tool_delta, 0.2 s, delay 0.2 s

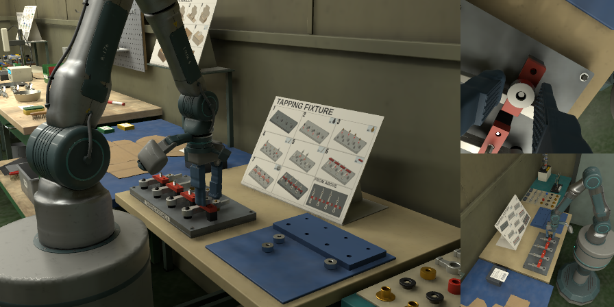R -84 492 1266, 0 100 0, -71 0 -70, 35. Base. Camera 560, -1 28 96, 100 3 0

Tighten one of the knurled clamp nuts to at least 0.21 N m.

R509494503500500415465 B500500500
